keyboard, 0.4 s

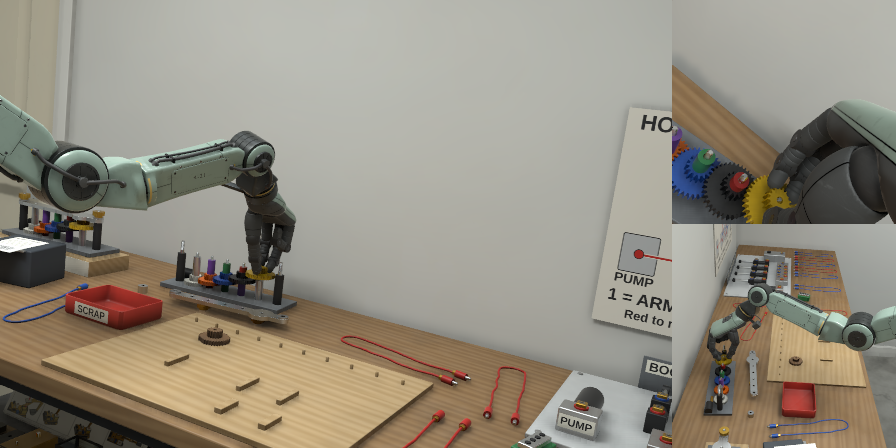R -111 352 1499, 0 100 0, 40 0 92, 14, tips 19 40 148, 30 74 149, 8 72 150, -13 51 68. Base. Camera 439, 2 17 99, 99 -12 0

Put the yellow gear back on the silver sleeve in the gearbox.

> f7 x14 thumb 1 2 -1
